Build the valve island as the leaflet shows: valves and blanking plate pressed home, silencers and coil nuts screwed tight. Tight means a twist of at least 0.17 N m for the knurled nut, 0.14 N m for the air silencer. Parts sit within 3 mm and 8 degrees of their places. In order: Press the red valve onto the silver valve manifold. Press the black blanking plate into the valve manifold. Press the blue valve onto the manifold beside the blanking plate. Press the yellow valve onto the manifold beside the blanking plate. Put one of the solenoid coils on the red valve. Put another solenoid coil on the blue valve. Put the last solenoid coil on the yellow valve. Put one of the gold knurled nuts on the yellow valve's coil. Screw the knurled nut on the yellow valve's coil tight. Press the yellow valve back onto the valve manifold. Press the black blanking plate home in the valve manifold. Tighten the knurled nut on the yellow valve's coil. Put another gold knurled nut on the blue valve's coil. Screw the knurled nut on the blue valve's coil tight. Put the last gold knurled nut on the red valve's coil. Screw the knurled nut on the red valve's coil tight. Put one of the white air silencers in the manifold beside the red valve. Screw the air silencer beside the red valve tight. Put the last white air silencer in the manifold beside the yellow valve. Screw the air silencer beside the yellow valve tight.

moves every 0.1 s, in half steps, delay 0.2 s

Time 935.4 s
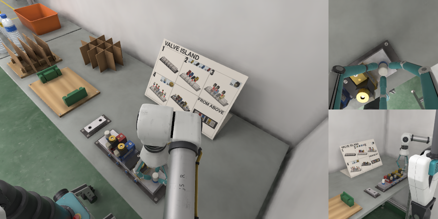C548 R495657311499600498489498401028t500480699i518510700m482510699e490590224

R496498500500422500500
R498496500500448500500
R498496500500472500500
hold
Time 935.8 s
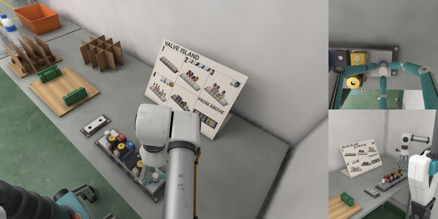C548 R495657311500600498543498410028t500480699i518510700m482510699e490591224

hold
hold
Rt500503500i496498500m503498500
Rt500504500i495498500m504498500
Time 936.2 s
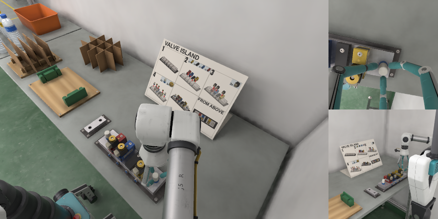C548 R495656311501600498550498414028t500480699i518510700m482510699e490591224

Rt500504500m504498500
Rt500504500i495498500m504498500
Rt500505500i499500500m504498500
Rt500501499i498499499m502499499
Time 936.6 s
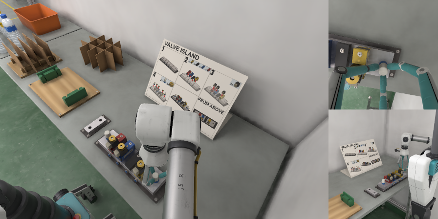C548 R495656311501600498550498414019t500484699i514508700m487508700e490591224

Rt500505498i492495497m507496497
Rt500507497i488493495m510494496
R496498500500512500500i489494496
R496498500500548500500m509495497
R496496500500586500500
R498496500500608500500
R496496500500616498500t500507498i489495496m509494497
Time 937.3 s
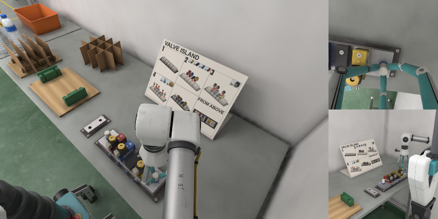C548 R495657311500600498536498407017t500485699i514507699m488508699e490591224

R496496500500616498500
R496498500500606498500i488495496m509493496
R496498500500570500500t500508498
hold
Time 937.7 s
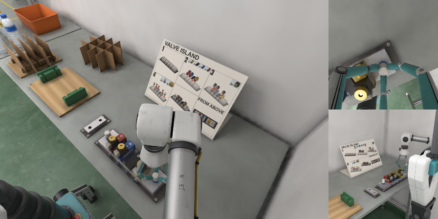C548 R495657311499600498467498406017t500485699i514507699m488508699e490591224

hold
hold
Rt500507498i489495496m508494497
Rt500503499i495498499m504497499
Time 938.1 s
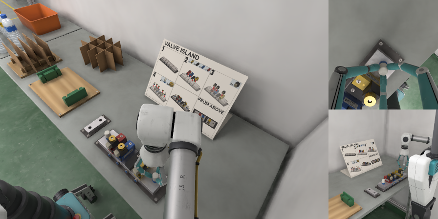C548 R495657311499600498447498415020t500483699i515508700m487508699e490591224

Rt500499500i501500500m499500500
Ri501501500m499501500
Rt500499500i501501500m498501500
Rt500498500i501501500m498501500
Rt500497500i502502500m497501500
Rm498501500
Ri502501500m498501500
Rm498501500
Rt500499500
R498496500500476500500i500501500
R498496500500440500500
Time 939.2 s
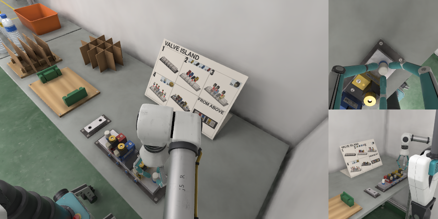C548 R495657311499600498447498415028t500480699i518510700m482510699e490591224

R498498500500412500500e497490494
R496498498500400500500
R496498498500396500500
R496498498500396500500
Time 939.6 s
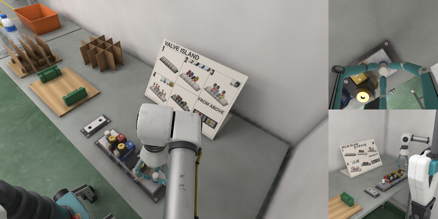C548 R495656311499600498489498401029t500479699i518511700m482510699e490590224

R498498500500412500500
R496498502502434500500
R496498502502460500500
hold
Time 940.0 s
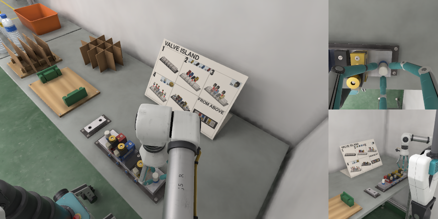C548 R495657311500600498543498410029t500479699i518511700m482510699e490590224

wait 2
Ri498499500m501500500
Rt500504500i495497500m504498500
hold
Rt500504500i495497500m504498500
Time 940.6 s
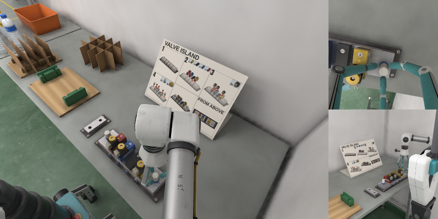C548 R495657311501600499550499414028t500479699i517510700m483510699e490590224

Rt500504500i499499499m504498500
Rt500504500m501500500
Rt500504500
Rt500503499i493496498m505497498
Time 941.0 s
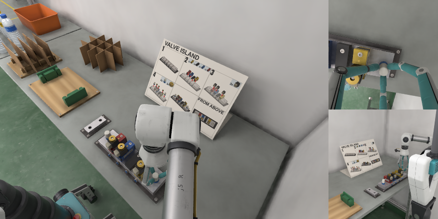C548 R495657311500600499550499413020t500485700i515509700m486509700e490590224

Rt500506497i487493496m511493496
Rt500507497i486492496m512493496
Ri489493496m511494496
R496496498500528500500t500506498i489494496
R496496498500568500500
R498496498500600500500m510495497
R498496500498614500500
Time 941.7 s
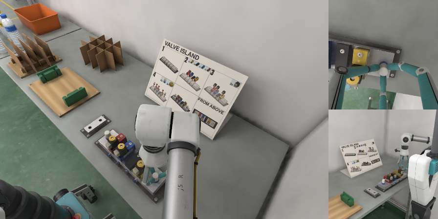C548 R495657311500600499542499409017t500486699i514507700m488508699e490590223

R498496500498616500500t500507498i487496496m508495497
R496498500500616500500
R496498498500588498500
R496496498500550498500
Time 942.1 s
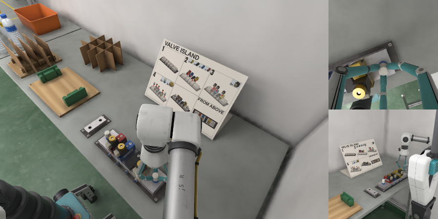C548 R495657311499600498476498403017t500485699i514507700m488507699e490591224

hold
R496496500500504500500t500509497i486496496m511494496
Rt500510497i485495495m512493495
hold
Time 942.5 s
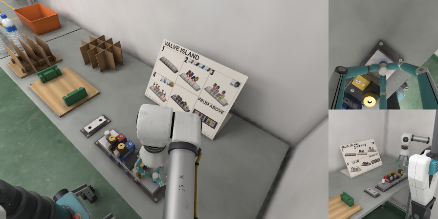C548 R495657311499600498447498415017t500485699i514507700m488507699e490591224

Rt500504499i493498498m505497498
Rt500499500i501500500m499500500
Rt500499500m499501500
Rt500498500i501501500m498501500
Rt500498500i501502500m498501500
Rt500497500i503502500m497502500
R498498500i503502500m497502500
hold
Ri500501499
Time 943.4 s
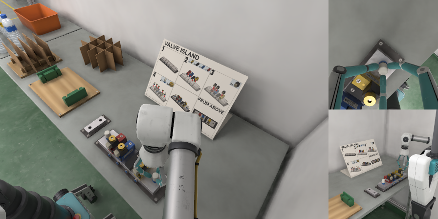C548 R495657311499600499447498415026t500480699i518509700m484509699e490591224

Rm499501500
R496498500500474500500
R496498500500440500500t500499500
R496498500500412500500
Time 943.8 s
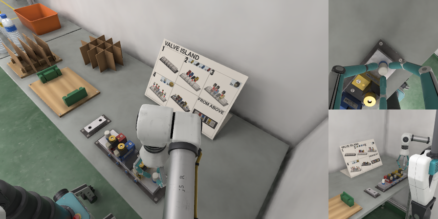C548 R495657311499600499450498413028t500480699i518510699m482510699e490591224

R498496500500400500500
R498496498500396500500
R498498498500396500500
R496498498500412500500
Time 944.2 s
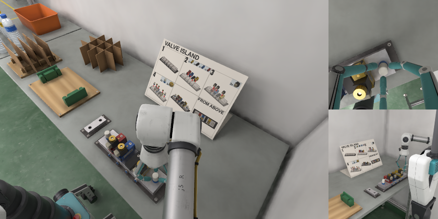C548 R495657311500600498505498400029t500479699i518510699m482510699e490591224

R496498500500434500500
R496498500500462500500
R498498500500482500500
hold
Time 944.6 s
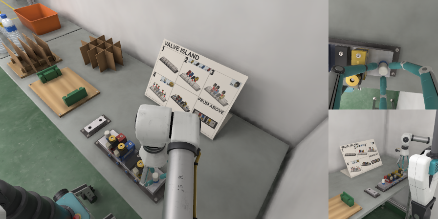C548 R495657311500600498548498412029t500479699i518510699m482510699e490591224

hold
hold
Rt500504500i497499500m503498500
Rt500505500m504498500
Rt500505500i497498500m504498500
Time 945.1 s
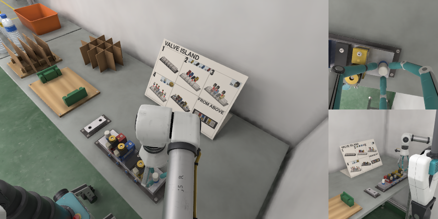C548 R495657311500600498550498413028t500480699i518510699m482510699e490591224

Rt500505500i497498500m504498500
Rt500499500i497498500m504498500
Rt500499500i501500500m504498500
R496498500500512498500t500504499i498499499m502499499
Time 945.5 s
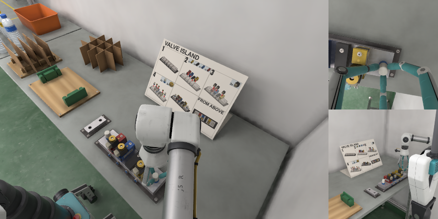C548 R495657311500600498550498413020t500483700i515508699m487508700e490591224

R496498500500548498500t500509498i492496498m507496497
R496498502500584500500t500510497i490494497m510494496e500492496
R498496502500608500500i490495497
R498496500500616500500
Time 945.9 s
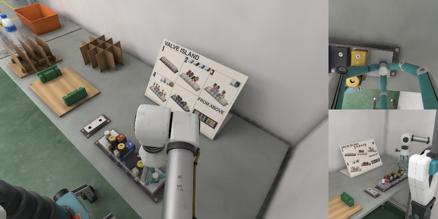C548 R495657311500600498528498404017t500485699i514508699m489508699e490591224

R498496500500618500500
R498496498500606500500
R498496498500570500500
hold
